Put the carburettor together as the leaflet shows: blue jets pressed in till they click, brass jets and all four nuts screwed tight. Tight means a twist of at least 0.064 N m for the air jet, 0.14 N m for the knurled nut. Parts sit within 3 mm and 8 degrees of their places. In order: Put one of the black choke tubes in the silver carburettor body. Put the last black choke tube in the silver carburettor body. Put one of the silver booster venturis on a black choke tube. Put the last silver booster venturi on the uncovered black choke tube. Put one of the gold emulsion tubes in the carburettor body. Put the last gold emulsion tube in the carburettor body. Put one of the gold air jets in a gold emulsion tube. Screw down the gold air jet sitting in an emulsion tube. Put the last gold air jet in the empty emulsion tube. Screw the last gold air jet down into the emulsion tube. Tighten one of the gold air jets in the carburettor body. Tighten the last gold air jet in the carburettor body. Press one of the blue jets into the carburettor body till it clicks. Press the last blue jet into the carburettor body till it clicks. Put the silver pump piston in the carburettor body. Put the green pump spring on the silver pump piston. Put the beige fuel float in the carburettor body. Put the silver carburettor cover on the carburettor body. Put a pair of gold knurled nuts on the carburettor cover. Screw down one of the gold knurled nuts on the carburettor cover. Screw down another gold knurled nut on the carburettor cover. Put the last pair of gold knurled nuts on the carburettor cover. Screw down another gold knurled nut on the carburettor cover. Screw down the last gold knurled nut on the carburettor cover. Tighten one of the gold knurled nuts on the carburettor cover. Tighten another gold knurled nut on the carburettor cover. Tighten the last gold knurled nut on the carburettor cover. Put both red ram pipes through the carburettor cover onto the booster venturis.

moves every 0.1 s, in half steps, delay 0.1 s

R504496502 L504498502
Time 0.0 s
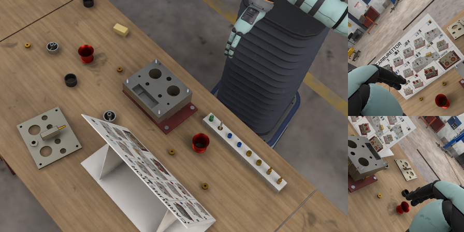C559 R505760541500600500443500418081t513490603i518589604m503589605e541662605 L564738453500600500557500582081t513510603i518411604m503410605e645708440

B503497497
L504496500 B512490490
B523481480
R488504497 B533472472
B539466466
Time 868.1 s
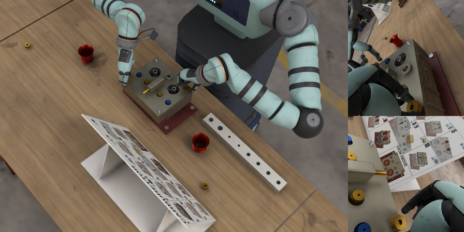C559 R485803463500600500479500402020t512516604i513562605m505536562e458786546 L535803456500600500592500461008t511477605i514451605m506462558e618774411

Lt498487497i503512496
Lt498486497i503512496
Lt499485497
Li501513496
hold
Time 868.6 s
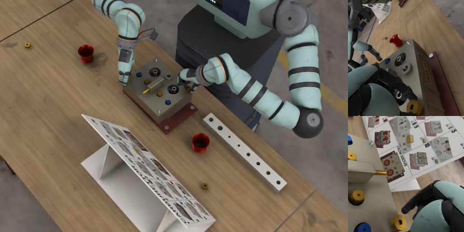C559 R485803463500600500479500402020t512516604i513562605m505536562e458786546 L535803456500600500592500461005t506474604i520452605m506462559e618774411

Lt496497500i503502500
Lt494500500i503499500
Lt495501500i503498500
Lt499504500i500496500
Lt506506500i495493500
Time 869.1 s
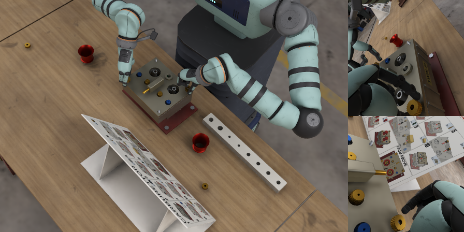C559 R485803463500600500479500402020t512516604i513562605m505536562e458786546 L535803456500600500592500461004t499474604i525452605m506462559e618774411

Lt511507500i489493500
Lt513505500i489495500
Lt509500499i493500499
Lt505493498i498507498
Lt502488498i501513497
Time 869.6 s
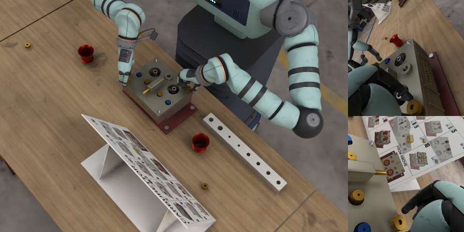C559 R485803463500600500479500402020t512516604i513562605m505536562e458786546 L535803456500600500592500461011t513478604i514448605m506462559e618774411

Lt498487498i501513497
hold
Lt498488497i502511496
Li503511496
Lt498487497i503512496
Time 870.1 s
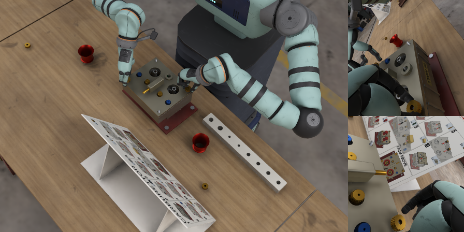C559 R485803463500600500479500402020t512516604i513562605m505536562e458786546 L535803456500600500592500461008t511477604i514451605m506462559e618774411

Lt498486497i503512496
hold
Lt499485497i502513496
hold
Lt496496500i503503500
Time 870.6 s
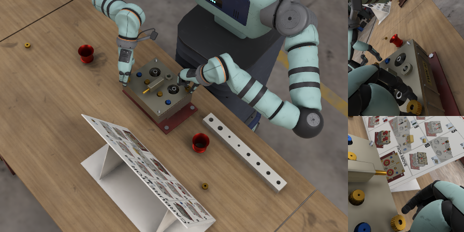C559 R485803463500600500479500402020t512516604i513562605m505536562e458786546 L535803456500600500592500461004t505474604i521453605m506462559e618774411

Lt495499500i503500500
Lt495501500i504498500
Lt497502500i502497500
Lt503505500i498495500
Lt509507500i491494500
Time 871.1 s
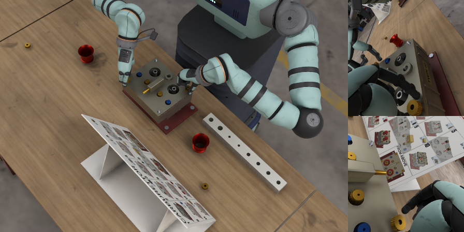C559 R485803463500600500479500402020t512516604i513562605m505536562e458786546 L535803456500600500592500461006t500475604i525451606m506462559e618774411

Lt513506500i488494500
Lt511503499i491498499
Lt506496499i495504499
Lt503489498i500511498
Lt501486498i501514497
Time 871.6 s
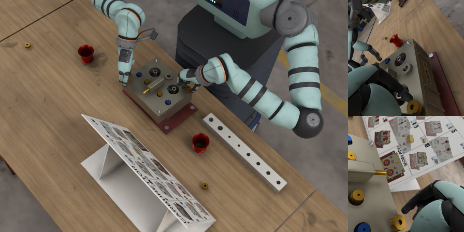C559 R485803463500600500479500402020t512516604i513562605m505536562e458786546 L535803456500600500592500461009t513478604i513449605m506462559e618774412

Lt498488498i502512497
hold
Lt498488497i503511496
Lt498487497
Li503512496
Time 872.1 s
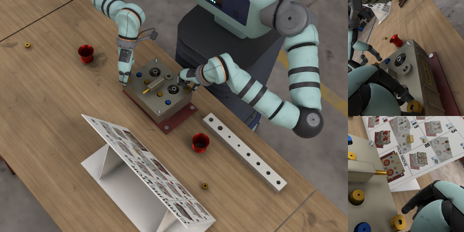C559 R485803463500600500479500402020t512516604i513562605m505536562e458786546 L535803456500600500592500461008t510476605i515451605m506462559e618774411

Lt499486497i503512496
Lt499485497
Li501513496
Lt501486498
Lt495498500i503502500
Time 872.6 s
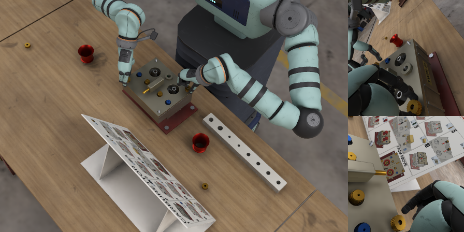C559 R485803463500600500479500402020t512516604i513562605m505536562e458786546 L535803456500600500592500461003t505473605i522454606m506462559e618773411

Lt494500500i504499500
Lt495501499i504498499
Lt500504499i500495499
Lt506507500i493493500
Lt512507500i489493500
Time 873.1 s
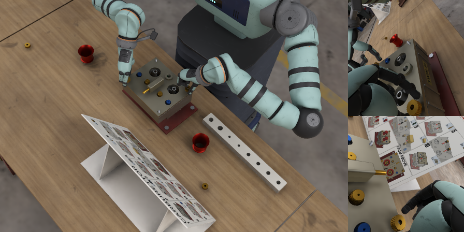C559 R485803463500600500479500402020t512516604i513562605m505536562e458786546 L535803456500600500592500461008t501476604i524450605m506462559e618774411

Lt512505500i489495500
Lt508499499i493502499
Lt504492499i498509499
Lt502487498i501514498
Lt499488498i502512497
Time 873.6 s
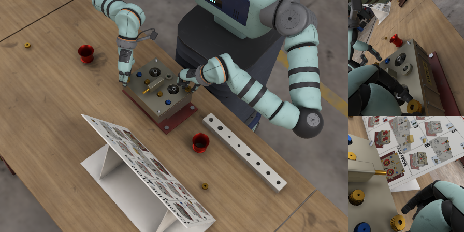C559 R485803463500600500479500402020t512516604i513562605m505536562e458786546 L535803456500600500592500461009t513477604i513450605m506462559e618774412

Lt498488497i502511496
hold
Lt498488497i503511496
Lt497487497
Lt497486497i503512496
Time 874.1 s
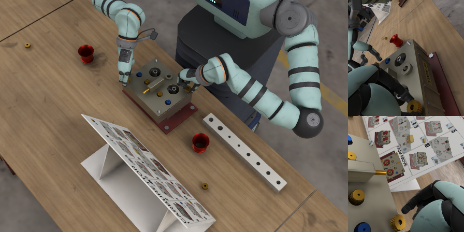C559 R485803463500600500479500402020t512516604i513562605m505536562e458786546 L535803456500600500592500461008t511476604i516451605m506462559e618774411

Lt498485497i503512496
Li502513496
Lt499485498i500513496
Lt501489499i499510497
Lt498493499i500506498
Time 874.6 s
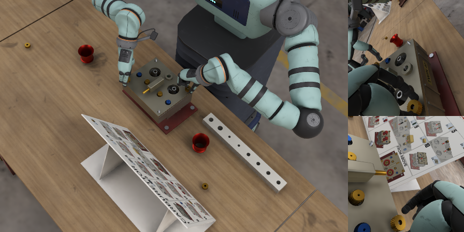C559 R485803463500600500479500402020t512516604i513562605m505536562e458786546 L535803456500600500592500461005t507475606i522453606m506462559e618773411

Lt493498499i503501499
L500500502t491499499i503498500
Lt495502499i500496500
Lt503505499i496493500
Lt510506500i491493500
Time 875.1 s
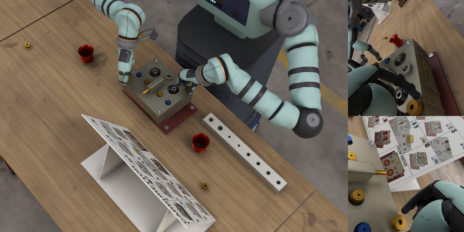C559 R485803463500600500479500402020t512516604i513562605m505536562e458786546 L535803456500600500592500461007t500476605i524450605m506462559e618774412

Lt511505500i489495500
Lt499499500i501501500
Lt501499500i499498500m500501503
Lt504499500i497497500m499501503
Lt506499500i494497500m499501503
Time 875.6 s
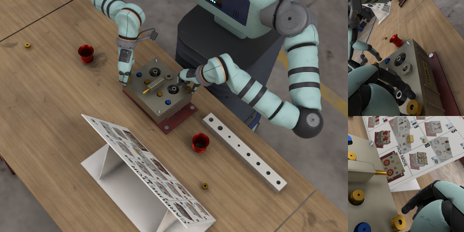C559 R485803463500600500479500402020t512516604i513562605m505536562e458786546 L535803456500600500592500461012t508478605i517445605m506463561e618774412

L502498502t505501500i496497500
Li498498500
Lt502501499
L502496502
hold
hold
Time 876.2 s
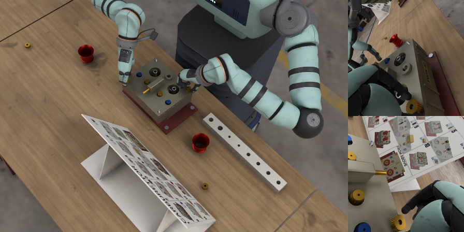C559 R485803463500600500479500402020t512516604i513562605m505536562e458786546 L535803456500600500592500461015t513480604i513442605m505463562e618774412

hold
Lt499497501i500505500
Lt499496501
Li500505500
Lt500499500i500506500
Li500505500
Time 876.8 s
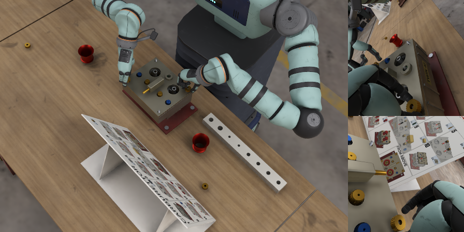C559 R485803463500600500479500402020t512516604i513562605m505536562e458786546 L536803456500600500592500461010t512478605i513447606m505463562e618774412

Lt500497499i500502499
Lt501490497i501507497m500500499
Lt501483495i502512495m500500497
Lt502481494i503515494
hold
Lm500500497
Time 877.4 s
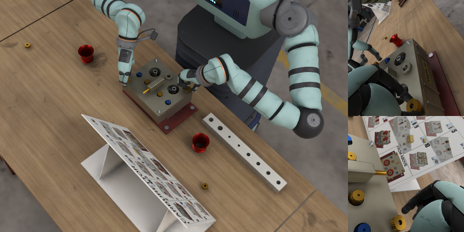C559 R485803463500600500479500402020t512516604i513562605m505536562e458786546 L535803456500600500592500461007t512476604i514449605m505463559e619774412

hold
hold
Lt503485496i501513496m500500497
hold
hold
Lt503483495i502515494m500500498
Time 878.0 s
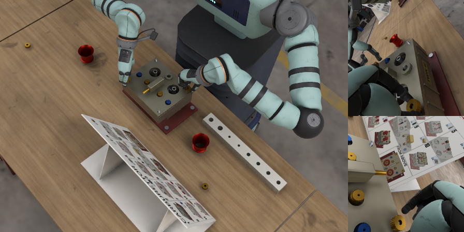C559 R485803463500600500479500402020t512516604i513562605m505536562e458786546 L535803456500600500592500461007t512476604i513449605m505463554e619774412

hold
Lm500499498
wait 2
L502498504500508500500
L500498504500514500500
L500498504500510500500
hold
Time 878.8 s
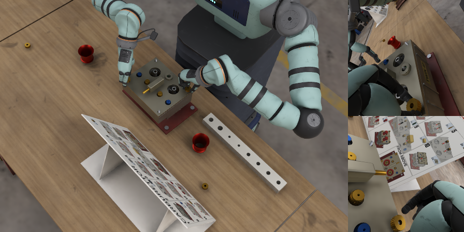C559 R485803463500600500479500402020t512516604i513562605m505536562e458786546 L535803456500600500589500455008t513476604i513449605m505462553e618773411

hold
L502498504500508500500
L502498504500514500500
L500498502500510500500
hold
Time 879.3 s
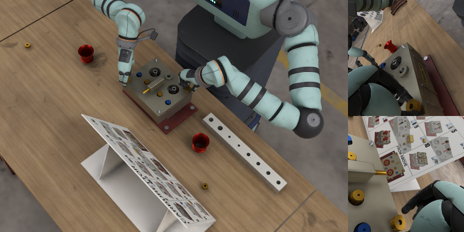C559 R485803463500600500479500402020t512516604i513562605m505536562e458786546 L536803456500600500586500449007t512476604i513449605m505462553e618773411

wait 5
L500500502
hold
hold
L500498502500508500500
L498498502500516500500
hold
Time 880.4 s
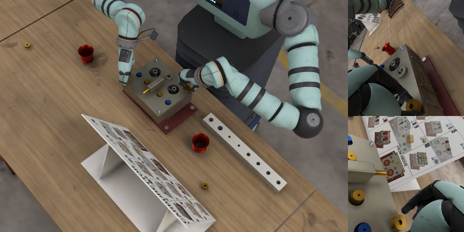C559 R485803463500600500479500402020t512516604i513562605m505536562e458786546 L535803456500600500583500445007t513476605i513449605m505462553e617773411

hold
hold
L500500502500508500500
L500500504500514500500
L500498504500510500500
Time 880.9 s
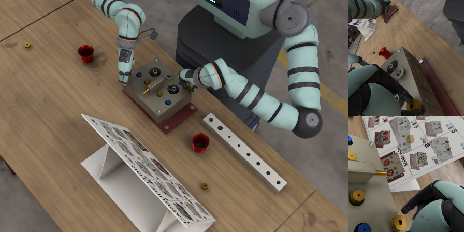C559 R485803463500600500479500402020t512516604i513562605m505536562e458786546 L535803456500600500579500439007t514476605i513450605m505462553e617773411

hold
hold
L502498502500508500500
L502498502500516500500
hold
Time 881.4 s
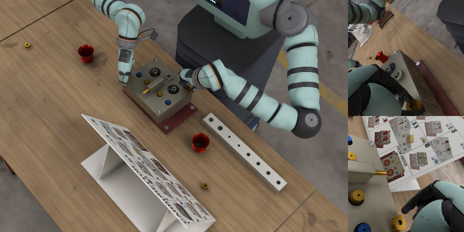C559 R485803463500600500479500402020t512516604i513562605m505536562e458786546 L535803456500600500575500434007t515475605i513449605m505462553e616773411

hold
Lt499483495
hold
L500498502500502500500
L500498502500508500500
L500500502500514500500t498484495
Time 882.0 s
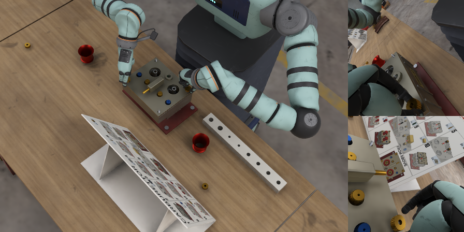C559 R485803463500600500479500402020t512516604i513562605m505536562e458786546 L535803456500600501571500430007t515475605i513449605m505462553e616773411

hold
L500498502500504500500
hold
hold
L502500504500508500500
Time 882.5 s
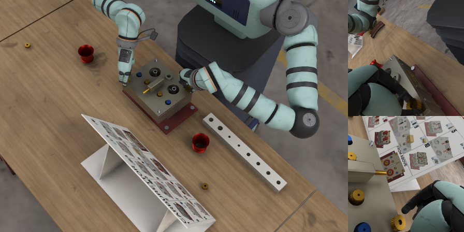C559 R485803463500600500479500402020t512516604i513562605m505536562e458786546 L535803456500600501568500427007t515475605i513450605m505462553e615773411

L502500504500514500500t497484494
L500498502500510500500
hold
hold
L500500504498508502500
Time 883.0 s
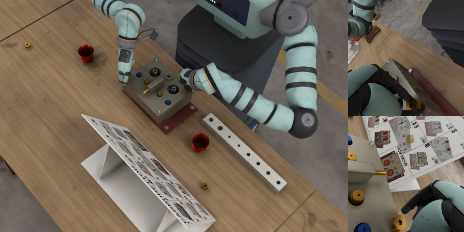C559 R485803463500600500479500402020t512516604i513562605m505536562e458786546 L535803456500600501563500422007t515475604i513450605m505462553e614773411

L500500504498516502500
L500498502500512500500t496484495
L500498502
hold
hold
L500498502500508500500
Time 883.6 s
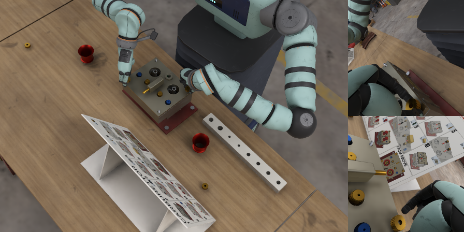C559 R485803463500600500479500402020t512516604i513562605m505536562e458786546 L535803456500600500557500418007t515475604i513450605m505462553e613773411

L500498502500514500500
L500498502500510500500
Lt495484494i503515494
L500498502500502500500
hold
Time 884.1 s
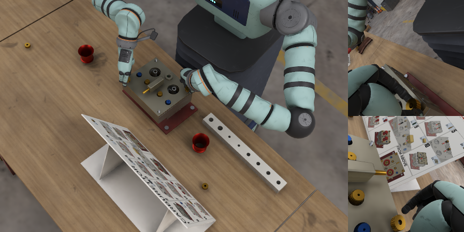C559 R485803463500600500479500402020t512516604i513562605m505536562e458786546 L535803456500600500552500414007t515475604i513450605m505462553e612773411

L500498502500502500500
L502498502500508500500
L502498502500514500500
L500498502500512500500t494485495
hold
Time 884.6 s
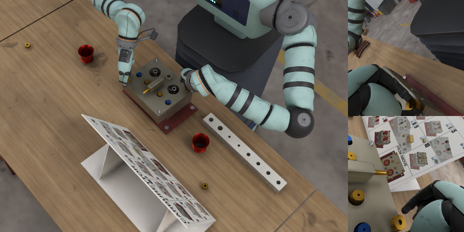C559 R485803463500600500479500402020t512516604i513562605m505536562e458786546 L535803456500600501546501411007t514475604i514449605m505462553e611773411

hold
L502498502498508500500
L502498502498514500500
L500498502500510500500
hold
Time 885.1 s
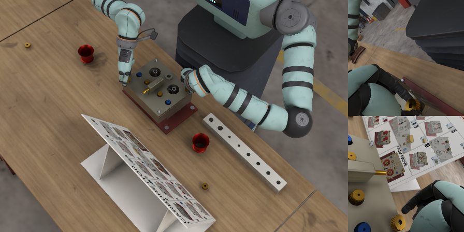C559 R485803463500600500479500402020t512516604i513562605m505536562e458786546 L536803456500600500540500408007t513475604i514449605m505462553e609773411

L502498502500502500500
hold
L500498502500502500500
L500498502500508500500
L500498502500514500500
L500498502500512500500
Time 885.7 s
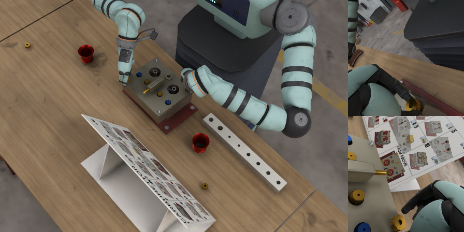C559 R485803463500600500479500402020t512516604i513562605m505536562e458786546 L535803456500600500536500407007t513475604i514449605m505462553e608772411

hold
hold
L502498502500508500500
L502498502500514500500
L500498502500512500500
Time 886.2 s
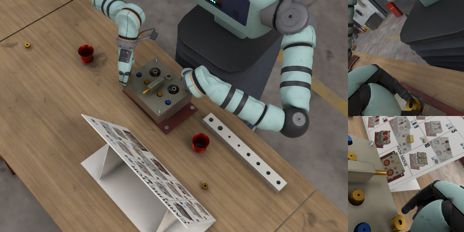C559 R485803463500600500479500402020t512516604i513562605m505536562e458786546 L535803456500600501529501404007t513475604i514449605m505462553e607772411

hold
hold
hold
L504498502498508500500t503487496i502515494
L504498502498514500500
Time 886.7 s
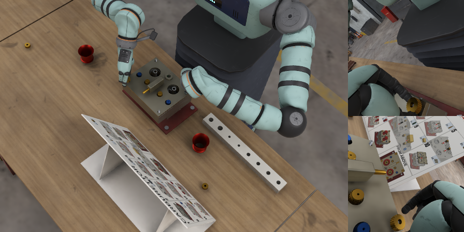C559 R485803463500600500478500402020t512516604i513562605m505536562e457786546 L535803456500600501525501403004t507473603i514450605m505462553e605772411

L504498502500510500500t505487496
hold
hold
L504498502500508500500
L506498499500516500500t505486496
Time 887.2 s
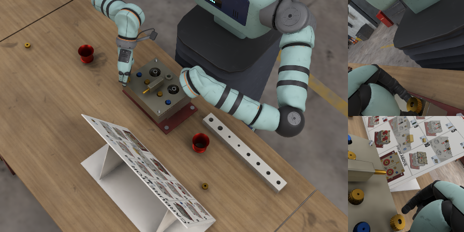C559 R485803463500600500479500402020t512516604i513562605m505536562e457786546 L535803456500600500518500402005t508473603i513450604m505462553e604772411

hold
hold
hold
L506498501500508500500
L504498502500516500500
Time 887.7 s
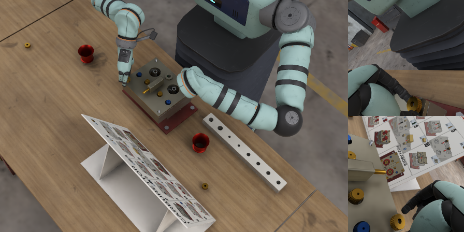C559 R485803463500600500479500402020t512516604i513562605m505536562e457786546 L535803456500600501511501401005t509473604i513450605m505462553e602771411

Lt505486496i502514495
hold
hold
L504498502
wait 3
Lt502491498i501509497
Lt500499500i500502500
Lt500501500i500499500
Lt500501500i500499500
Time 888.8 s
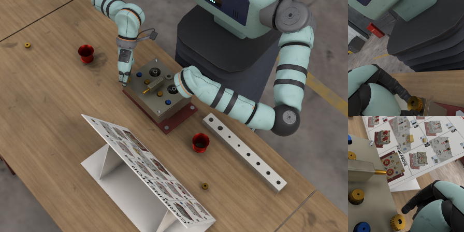C559 R485803463500600500479500402020t512516604i513562605m505536562e458786546 L535803456500600501505501400007t511475604i513449605m505462553e601771411

Lt500502500i500498500
Lt501502500i500497500
Lt501507500i500492500m500501504
Lt502507500i500491500m500502506
Lt502504500i500491500m500502506
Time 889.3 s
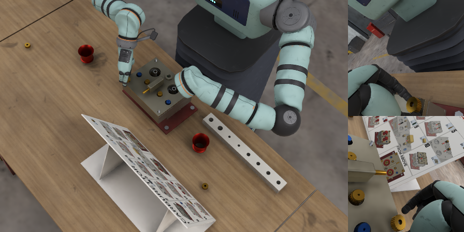C559 R485803463500600500479500402020t512516604i513562605m505537562e458786546 L535803456500600501505501400015t512480604i513442605m505463556e601771411

Lt501501500i500496500m500500505
Li499500500m500500504
Li500502500
Lm500500502
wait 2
L502496500500498500500
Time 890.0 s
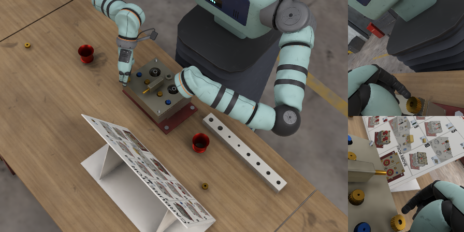C559 R485803463500600500479500402020t512516604i513562605m505537562e458786546 L535803456500600501505501400017t513481604i513439605m505464562e601771411

L504496500500494500500
L504498502498490500500
L502498502498484500500
L502498504500478500500
L502498504500474500500
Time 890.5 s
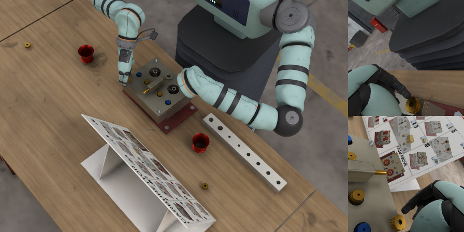C559 R485803463500600500479500402020t512516604i513562605m505537562e458786546 L535803456500600500515500401017t513481604i513439605m505464562e604771411

L502496502500470500500
L502496502500470500500
L502496502500470500500
L502496502500468502500
L502496502500468502500
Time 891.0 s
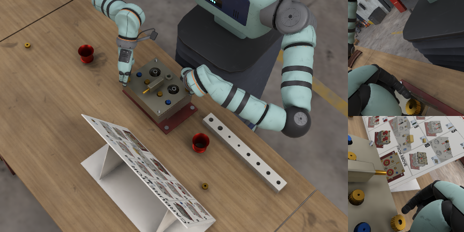C559 R485803463500600500479500402020t512516604i513562605m505537562e458786546 L536803456500600500543500410017t513481604i513440605m505464562e611771411

L502496502500472500500
L502496502500474500500
L502498502500478500500
L500498502500482500500
L500498500500486500500
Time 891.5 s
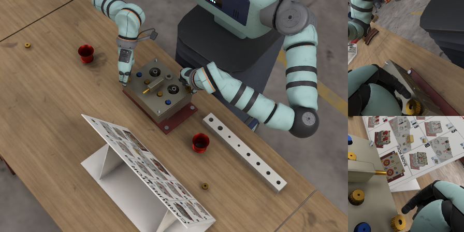C559 R485803463500600500479500402020t512516604i513562605m505537562e458786546 L536803456500600500564500423017t513481604i513440605m505464562e615771410

L502498500500490500500
L502496502500492500500
hold
L500496502500498500500
L500496502500498500500
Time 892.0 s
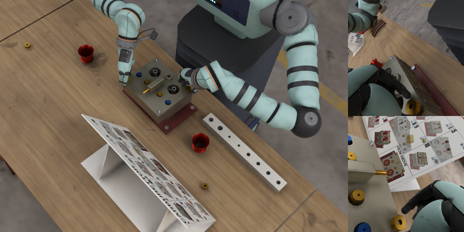C559 R485803463500600500479500402020t512516604i513562605m505537562e458786546 L536803456500600500570500428017t513481604i513440605m505464562e616771410

hold
hold
L502498502
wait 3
Lt500495500i500504500
hold
hold
